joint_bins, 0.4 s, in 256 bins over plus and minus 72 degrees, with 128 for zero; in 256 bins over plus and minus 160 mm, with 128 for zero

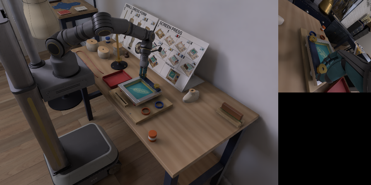R joints 49 59 49 85 116 -93 -21, 436 -201 77, 0 0 -100, -79 -61 0, 30, tips 12 17 105, 18 59 105, 4 60 105. Torso joints 530. Base. Camera -128 -1003 762, 42 64 -64, 83 -55 0

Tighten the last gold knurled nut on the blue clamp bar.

152 108 137 171 88 172 86 138 128 126 128 128 132 128 128 130 128 127 128 128 128
